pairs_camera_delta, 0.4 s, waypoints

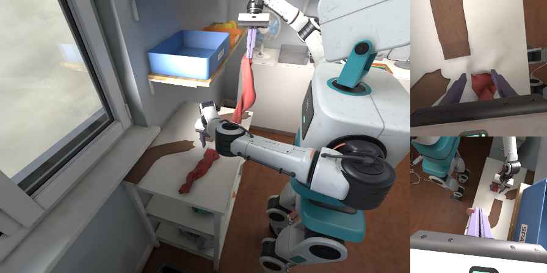R 204 -371 927, -5 95 31, -98 -11 16, 2. L 33 52 1048, 8 66 75, 93 21 -29, 70. Base. Camera 1545, -2 -75 -66

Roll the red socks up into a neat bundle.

R: grip=+3 | L: position x=+0 y=+3 z=+3 | base forward=+0 left=+0 turn_left=+0.0
